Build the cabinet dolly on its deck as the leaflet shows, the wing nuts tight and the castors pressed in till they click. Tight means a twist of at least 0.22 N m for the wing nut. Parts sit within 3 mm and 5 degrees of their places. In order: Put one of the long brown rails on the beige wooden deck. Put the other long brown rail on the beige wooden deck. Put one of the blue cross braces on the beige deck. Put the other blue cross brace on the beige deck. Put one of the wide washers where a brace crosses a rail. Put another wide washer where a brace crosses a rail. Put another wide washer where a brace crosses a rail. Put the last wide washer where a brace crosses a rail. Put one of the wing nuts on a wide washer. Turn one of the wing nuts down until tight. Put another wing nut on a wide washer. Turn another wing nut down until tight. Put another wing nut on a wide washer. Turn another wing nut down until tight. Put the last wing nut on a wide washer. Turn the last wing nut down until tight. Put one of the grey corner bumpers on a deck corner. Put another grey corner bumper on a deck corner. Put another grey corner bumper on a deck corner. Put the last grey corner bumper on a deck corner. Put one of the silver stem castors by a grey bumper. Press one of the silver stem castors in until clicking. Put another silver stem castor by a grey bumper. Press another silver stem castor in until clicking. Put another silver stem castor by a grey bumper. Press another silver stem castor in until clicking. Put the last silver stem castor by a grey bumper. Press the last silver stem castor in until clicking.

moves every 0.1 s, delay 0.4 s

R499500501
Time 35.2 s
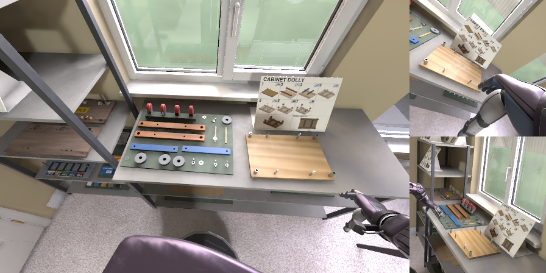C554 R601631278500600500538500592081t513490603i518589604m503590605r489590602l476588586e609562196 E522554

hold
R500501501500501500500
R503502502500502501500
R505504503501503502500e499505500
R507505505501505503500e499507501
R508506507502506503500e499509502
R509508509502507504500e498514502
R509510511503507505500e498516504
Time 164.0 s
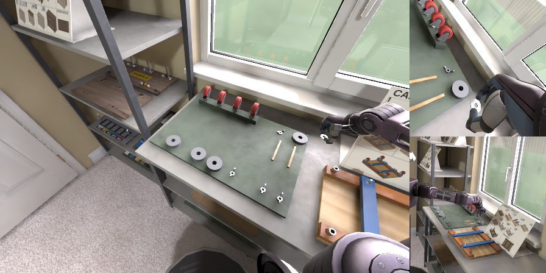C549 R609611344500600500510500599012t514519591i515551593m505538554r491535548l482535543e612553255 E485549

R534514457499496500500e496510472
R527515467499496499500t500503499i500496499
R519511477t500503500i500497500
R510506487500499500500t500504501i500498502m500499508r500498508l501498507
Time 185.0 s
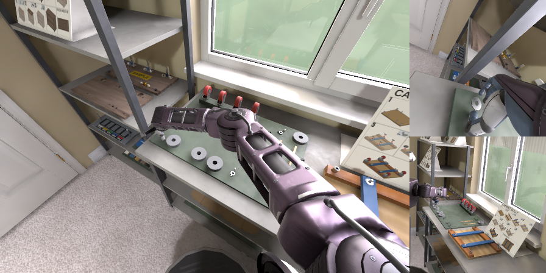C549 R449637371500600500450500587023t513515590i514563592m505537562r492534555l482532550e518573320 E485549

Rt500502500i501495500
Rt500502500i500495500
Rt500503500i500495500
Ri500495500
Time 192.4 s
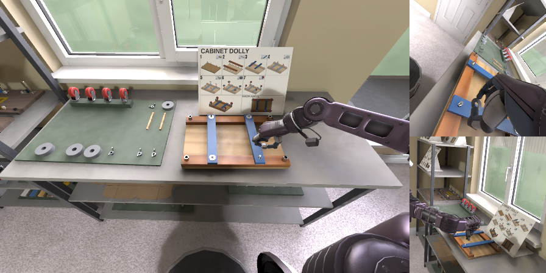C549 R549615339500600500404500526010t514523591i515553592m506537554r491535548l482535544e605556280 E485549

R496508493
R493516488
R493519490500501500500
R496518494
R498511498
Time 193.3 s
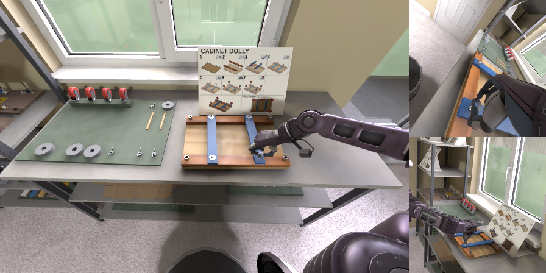C549 R547623335500600500404500527010t514523591i515553592m506537554r491535548l482535544e605557280 E485549

R499502500499500500500
R499504500
R499505500
R499499499
R499499500
hold
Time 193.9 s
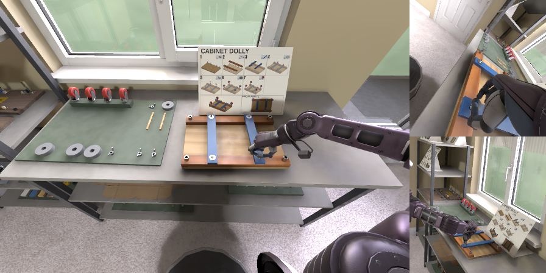C549 R547624335500600499404500527010t514523591i515553592m506537554r491535548l482535544e605557281 E485549

hold
hold
hold
R500500500
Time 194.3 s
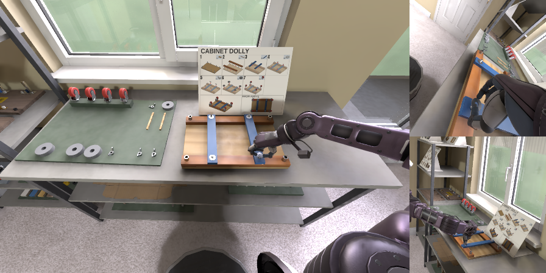C549 R547624335500600499404500527010t514523591i515553592m506537554r491535548l482535544e605557281 E485549

hold
R499500500
hold
R498500499
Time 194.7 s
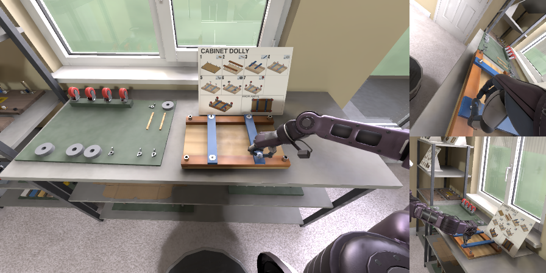C549 R547624335500600499404500527009t514523591i515553592m506537554r491535548l482535544e605557281 E485549

hold
R499500498t501504498
hold
R500500498
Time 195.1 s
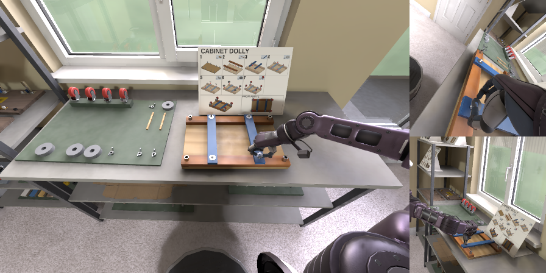C549 R547624336500600499404500527009t514523591i515553592m506537554r491535548l482535544e605557281 E485549

R501501499
R501501500
R500500501
hold
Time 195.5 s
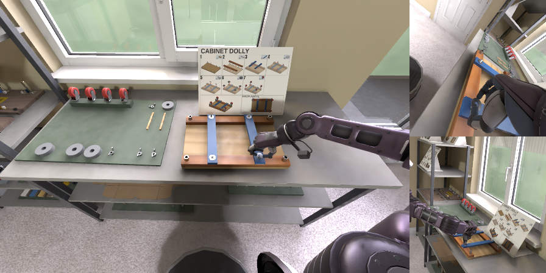C549 R547624335500600499404500527010t514523591i515553592m506537554r491535548l482535544e605557280 E485549

R498499501
hold
R498500500
hold
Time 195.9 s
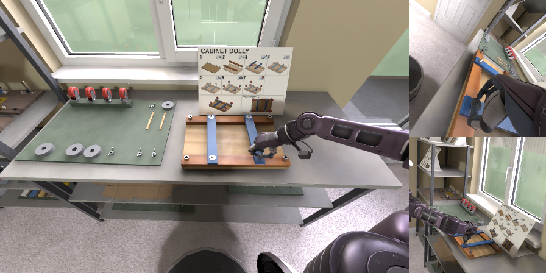C549 R547624335500600499404500527010t515523591i515553592m506537554r491535548l482535544e605557281 E485549

R499500499
hold
hold
R499501500
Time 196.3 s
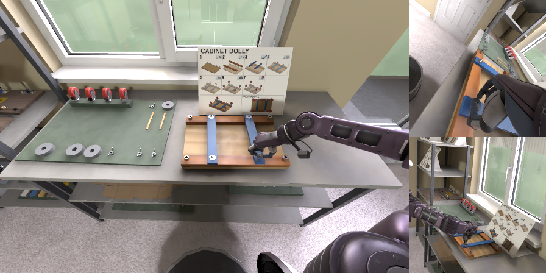C549 R547624336500600499404500527010t515523591i515552592m506537554r491535548l482535544e605557281 E485549

R499503500
R499505499
R499505499
R499505500
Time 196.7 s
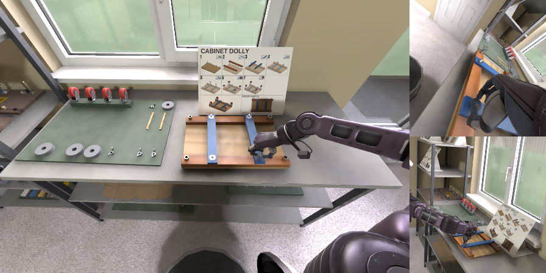C549 R547624335500600499404500527010t515523591i515552592m506537554r491535548l482535544e605557281 E485549

R499505500
R499504499
R499502499
R499500500
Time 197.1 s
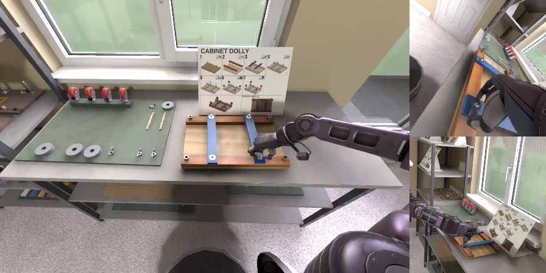C549 R547627335500600499404500527010t515523591i515553592m506537554r491535548l482535544e605558281 E485549

hold
hold
hold
hold
hold
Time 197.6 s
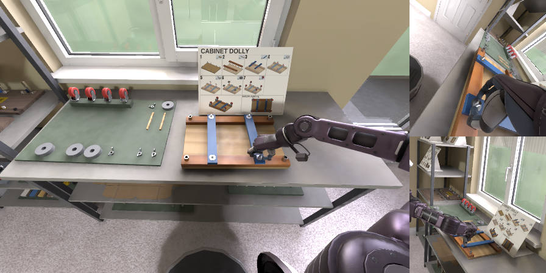C549 R547627335500600499404500527010t515523591i515553592m506537554r491535548l482535544e604558282 E485549

R499500499t499504498i501494497
Rt499502499i500497499
Rt500499500i500501500
Rt500497500i500502500
Rt500495500i500505500
Rt500495500i499509500m500500502r500500501l500500501
Rt500498499i499509499m500500505r500498503l500500502
Rm500499506l500498504
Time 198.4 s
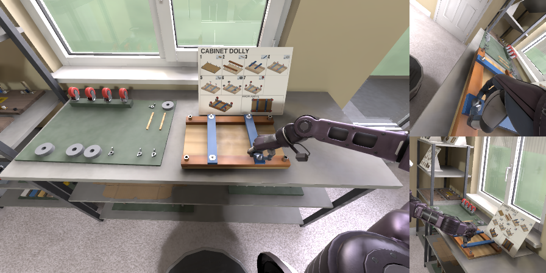C549 R547627335500600499404500527010t514522591i515553592m506537554r491535548l482535544e605558282 E485549

Rt499500499i499501499m500500505r501498503l500499503
Rt499500500i500499500m500500503r501499503
Rr500500502l501500501
Rm500500501r500501503l501499502
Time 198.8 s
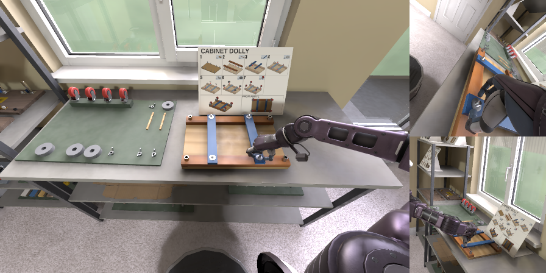C549 R547627335500600499404500527019t514517591i514561592m506537558r491534550l482535545e605558281 E485549

hold
R499499500l500500501
R499491500l500500501
R499479500
R499473499
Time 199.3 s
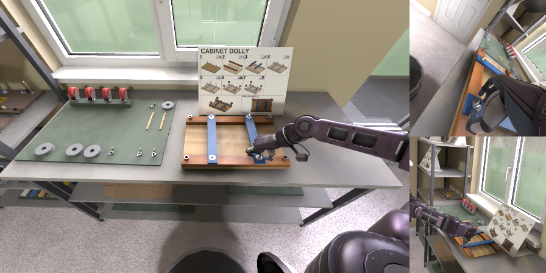C549 R547627335500600499404500527019t514518591i514561591m506537562r492534555l482533549e605558281 E485549

R499474499
R499483500
R499492500
hold
